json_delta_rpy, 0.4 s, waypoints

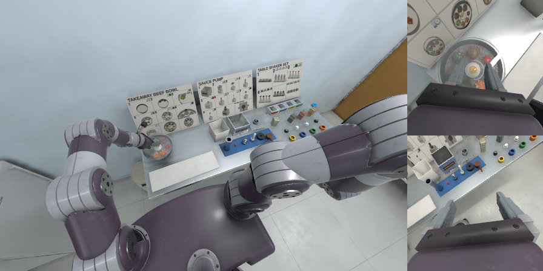R 102 -492 301, 58 -32 -75, -48 -88 1, 94. L 557 57 123, 29 -50 -82, -86 -50 0, 45. Base. Camera 7 -29 885, 52 -21 -83, -38 -92 0

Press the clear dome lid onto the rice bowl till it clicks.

{"right": {"position": {"x": -0.3, "y": 0.2, "z": 0.2}}, "left": {"position": {"x": 0.0, "y": 0.0, "z": -6.0}, "rotation": {"roll": 0.4, "pitch": 0.1, "yaw": -0.4}, "grip": 0.41}, "base": {"forward": 0.0, "left": -0.4, "turn_left": 0.0}}
